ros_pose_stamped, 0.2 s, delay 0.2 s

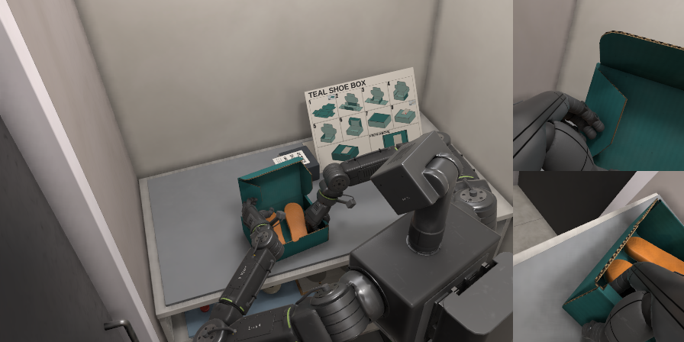R 455 -81 34, -3 -21 -98, 14 97 -21, 4, tips 13 29 104, 17 46 105, 2 45 104, -11 44 102, -23 42 91. L 558 65 164, 47 -76 -45, -88 -42 -22, 44, tips 13 -11 105, 18 -67 105, 4 -68 105, -11 -68 102, -23 -70 92. Base. Camera -301 579 1203, 64 -38 -67, -57 -81 -9
right_pose: {position: {x: 0.4553, y: -0.0811, z: 0.0335}, orientation: {x: -0.069, y: -0.992, z: 0.105, w: 0.007}}
right_gripper: {position: 0.0037}
right_thumb: {thumb_x: 0.0127, thumb_y: 0.0290, thumb_z: 0.1038}
right_index: {index_x: 0.0168, index_y: 0.0455, index_z: 0.1050}
right_middle: {middle_x: 0.0020, middle_y: 0.0451, middle_z: 0.1043}
right_ring: {ring_x: -0.0106, ring_y: 0.0442, ring_z: 0.1016}
right_little: {little_x: -0.0235, little_y: 0.0419, little_z: 0.0914}
left_pose: {position: {x: 0.5579, y: 0.0649, z: 0.1640}, orientation: {x: 0.689, y: -0.502, z: 0.485, w: 0.197}}
left_gripper: {position: 0.0440}
left_thumb: {thumb_x: 0.0126, thumb_y: -0.0110, thumb_z: 0.1047}
left_index: {index_x: 0.0176, index_y: -0.0675, index_z: 0.1047}
left_middle: {middle_x: 0.0036, middle_y: -0.0677, middle_z: 0.1050}
left_ring: {ring_x: -0.0105, ring_y: -0.0677, ring_z: 0.1019}
left_little: {little_x: -0.0227, little_y: -0.0701, little_z: 0.0917}
base: {forward: 0.0000, left: 0.0000, turn_left: 0.000}

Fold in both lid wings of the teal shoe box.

right_pose: {position: {x: 0.4552, y: -0.0826, z: 0.0232}, orientation: {x: -0.071, y: -0.990, z: 0.118, w: 0.010}}
right_gripper: {position: 0.0000}
right_thumb: {thumb_x: 0.0171, thumb_y: 0.0631, thumb_z: 0.0858}
right_index: {index_x: 0.0159, index_y: 0.0275, index_z: 0.0960}
right_middle: {middle_x: 0.0038, middle_y: 0.0359, middle_z: 0.0998}
right_ring: {ring_x: -0.0100, ring_y: 0.0416, ring_z: 0.1007}
right_little: {little_x: -0.0235, little_y: 0.0413, little_z: 0.0910}
left_pose: {position: {x: 0.5470, y: 0.0884, z: 0.1662}, orientation: {x: 0.683, y: -0.518, z: 0.475, w: 0.200}}
left_gripper: {position: 0.0449}
left_thumb: {thumb_x: 0.0126, thumb_y: -0.0111, thumb_z: 0.1047}
left_index: {index_x: 0.0176, index_y: -0.0694, index_z: 0.1057}
left_ring: {ring_x: -0.0105, ring_y: -0.0675, ring_z: 0.1019}
left_little: {little_x: -0.0227, little_y: -0.0695, little_z: 0.0916}
